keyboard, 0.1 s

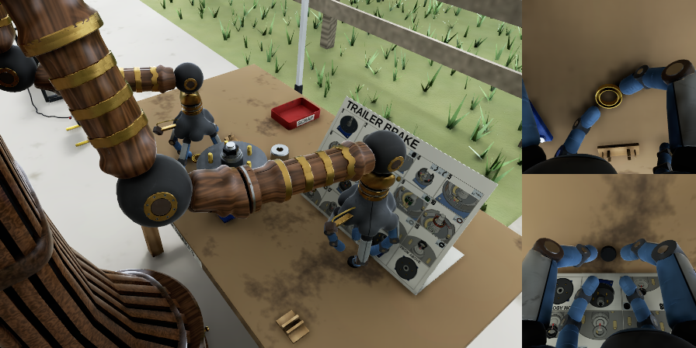R 228 733 573, 0 100 0, 16 0 99, 53, tips 0 -36 178, 36 0 179, 0 37 178, -37 0 179. L -195 793 969, 0 100 0, -96 0 29, 46, tips 0 33 163, 146 0 157, 0 -33 163, -146 0 157. Base. Camera 797, 0 66 75, 100 0 0

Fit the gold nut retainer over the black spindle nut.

L> f1 x1
